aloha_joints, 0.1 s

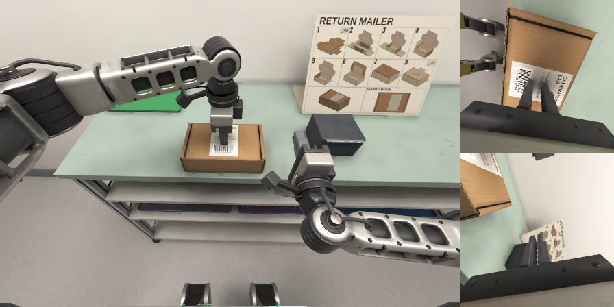R joints 31 49 -82 136 -51 -86 0, 411 -160 129, 100 -4 -4, 4 0 100, 4. L joints 79 15 -84 84 79 -92 -23, 463 16 77, 1 0 -100, 100 -3 1, 16. Torso joints 427. Base. Head 0 52. Camera 115 0 444, 62 0 -78, 0 -100 0
[1.384, 0.253, -1.467, 1.464, 1.380, -1.603, -0.403, 0.15, 0.539, 0.863, -1.431, 2.371, -0.888, -1.502, -0.005, 0.04, 0.427, 0.000, 0.000, 0.000, -0.002, 0.901]

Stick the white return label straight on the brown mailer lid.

[1.394, 0.273, -1.453, 1.537, 1.398, -1.631, -0.353, 0.15, 0.553, 1.020, -1.388, 2.387, -0.837, -1.405, 0.092, 0.06, 0.428, 0.000, 0.000, 0.000, 0.000, 0.900]
